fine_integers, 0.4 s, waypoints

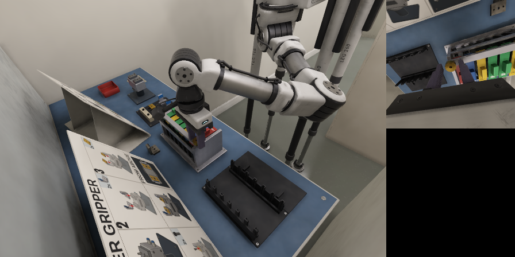R 730 103 131, 0 0 -100, -9 -100 0, 37. Base. Camera 940 423 535, -39 -62 -68, -77 62 -12
72967,10321,13062,-31338,1368,-20,3749,0,0,0

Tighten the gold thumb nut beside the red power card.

72966,10313,13048,-30669,-6583,8,3749,8,1,0
